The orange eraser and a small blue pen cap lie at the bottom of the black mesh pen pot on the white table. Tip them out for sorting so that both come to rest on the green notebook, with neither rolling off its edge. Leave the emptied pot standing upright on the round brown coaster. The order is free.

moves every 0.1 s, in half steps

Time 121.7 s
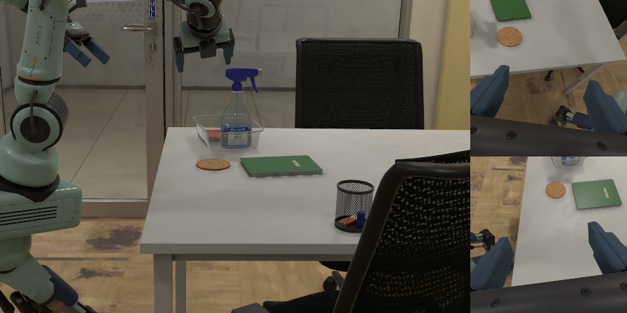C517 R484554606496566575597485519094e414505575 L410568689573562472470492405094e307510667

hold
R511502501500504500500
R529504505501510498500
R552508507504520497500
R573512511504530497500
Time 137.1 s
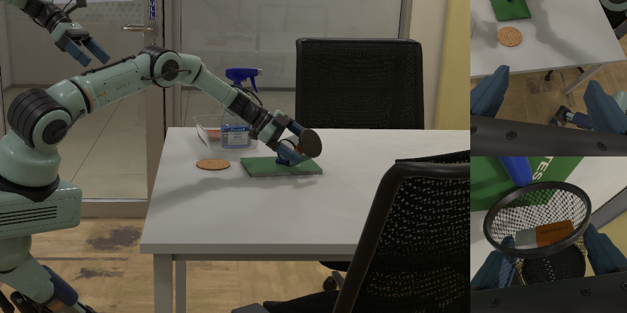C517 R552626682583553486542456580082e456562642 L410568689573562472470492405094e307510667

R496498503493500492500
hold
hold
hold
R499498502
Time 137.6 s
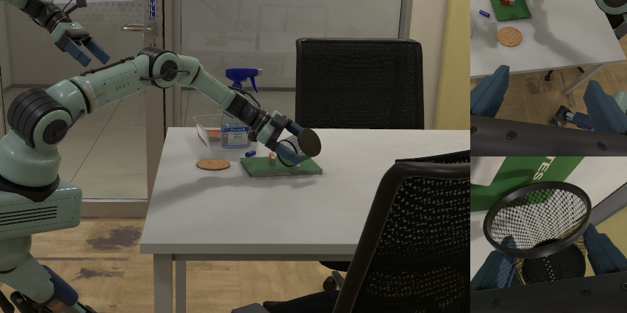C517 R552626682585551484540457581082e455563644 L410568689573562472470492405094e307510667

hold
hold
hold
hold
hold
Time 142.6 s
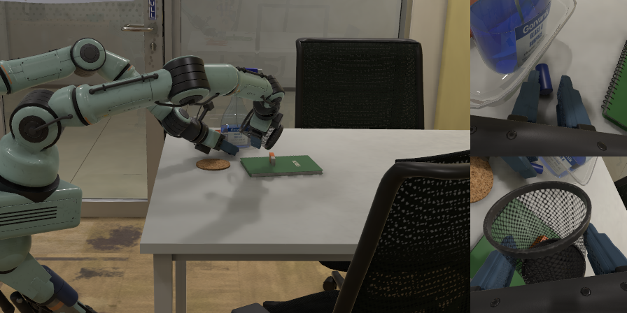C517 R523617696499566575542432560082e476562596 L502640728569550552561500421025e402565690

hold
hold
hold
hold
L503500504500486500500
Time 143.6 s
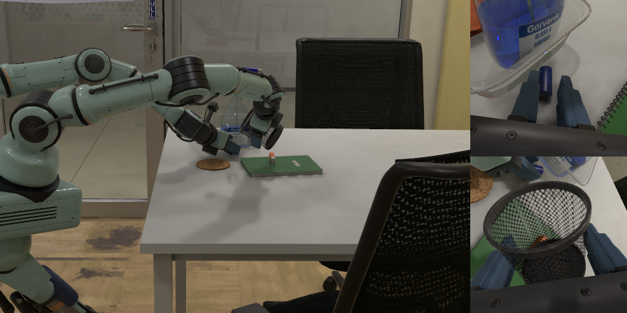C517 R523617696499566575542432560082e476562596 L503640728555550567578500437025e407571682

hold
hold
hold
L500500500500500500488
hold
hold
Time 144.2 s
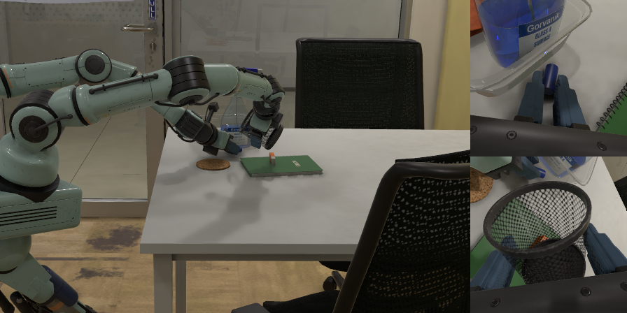C517 R523617696499566575542432560082e476562596 L503640728554550568578500438017e407571682

hold
L500500500500500500494
hold
hold
L494494495501502503500
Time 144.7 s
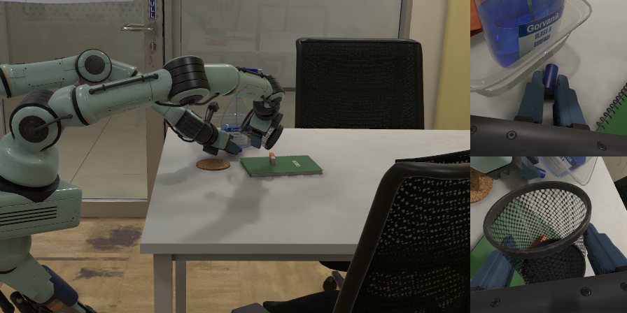C517 R523617696499566575542432560082e476562596 L503640728554550567578500438017e407571682

L487486485502506505500
L478470472499516511500
L472460462498526514500e470412512
L466450455495534515500
L466448450495538515500
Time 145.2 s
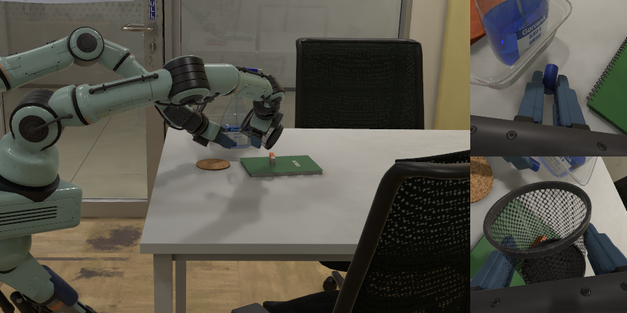C517 R523617696499566575542432560082e476562596 L497632721560556557566505425017e403557684

L468446447494540513500
L473444445495542511500
L478442445494542508500
L483442443493542505500
L490444442494542504500
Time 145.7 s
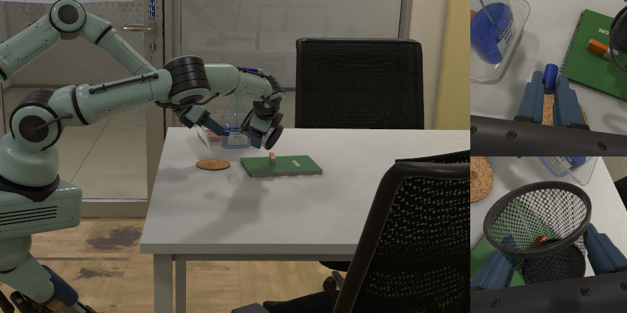C517 R523617696499566575542432560082e476562596 L492619709571562534539505408017e391540687

L497446443495542502500
L505450443497544501500
L514454444498544499500
L523460447501542498500
L529466454503538499500
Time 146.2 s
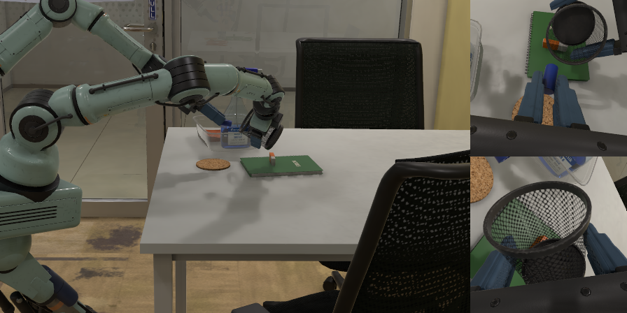C517 R522617696499566575542432560082e476562596 L495608696578562508507504400017e386532684

L530480466503528499500
L526490479504518500500
L515496492
hold
hold
L500500500
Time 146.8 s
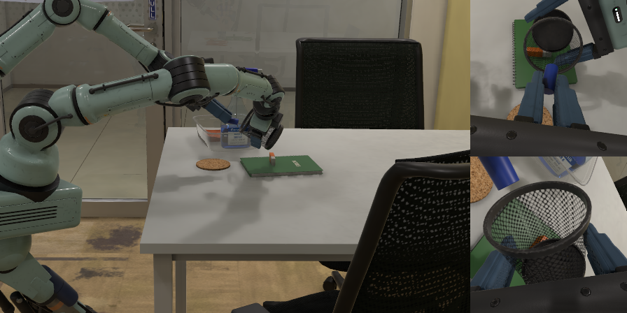C517 R523617696499566575542432560082e476562596 L499606692578562501496507400017e390532677

hold
L502502501
L513504500
L528508498
L539512497
L541516498
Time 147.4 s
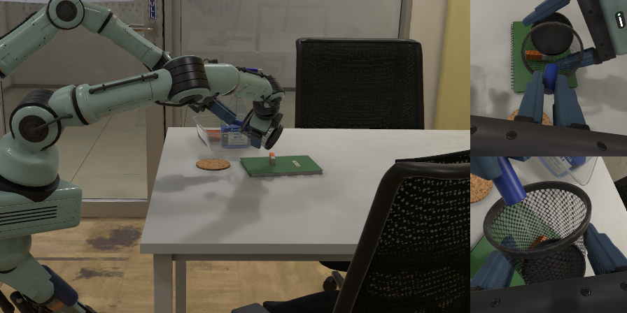C517 R523617696499566575542432560082e476562596 L503608692578562501496506400017e394535675

L534514499
L525512499
hold
hold
hold
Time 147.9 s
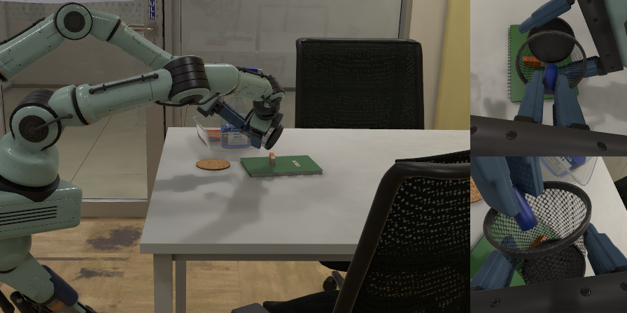C517 R523617696499566575542432560082e476562596 L508610692578562501496507400017e398539672

hold
hold
L500500500500500500514
L500500500500500500507
hold
hold
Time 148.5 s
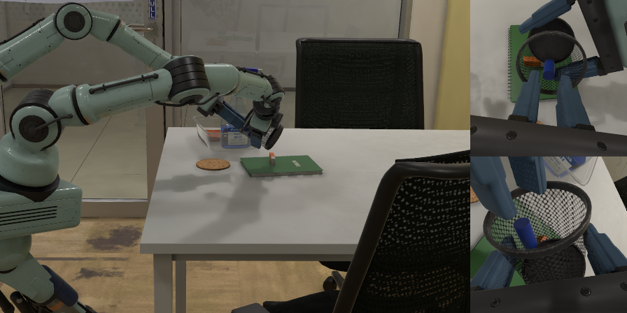C517 R523617696499566575542432560082e476562596 L508610692578562501496506400024e398539672

hold
hold
R508500497500504500500 L487494500502506501500
R521498493498510499500 L470488501503510504500
R547498485497520496500 L440476504503518508500
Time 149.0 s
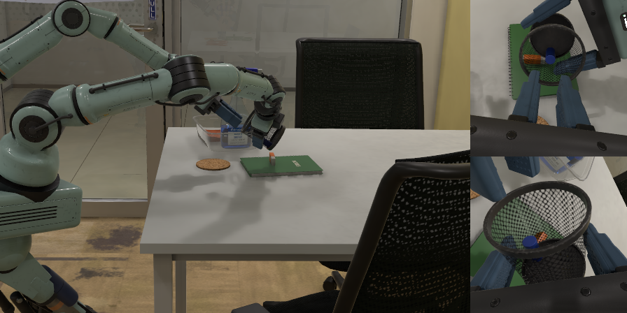C517 R525617695502566575544432559082e476562596 L505609692577563499492508401024e396538673

R568498479494528495500 L414466507503522512500
R583504476492534494500e498500519 L392460512504522515500
R587504476491536491500 L379460515502520514500
R586510473491536491500 L372460516500518513500
R581510475491536491500 L371460518499514511500
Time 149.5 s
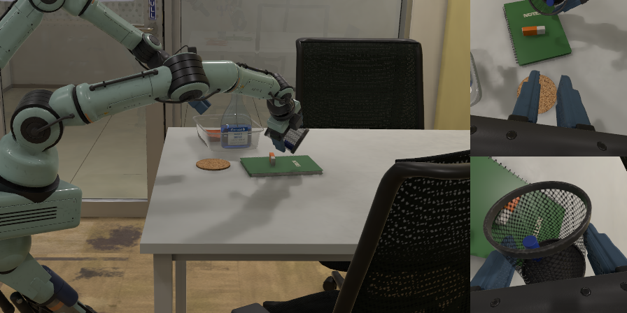C517 R543618690524570567555433550082e475561600 L480600695570570489476508403024e380523676

R575514474491538491500 L373460519500512509500
R568516475489538490500 L373462519498510508500
R559518475490538489500 L374462521499508506500
R549518477490536489500 L373464523
R540520477489536486500 L373464523
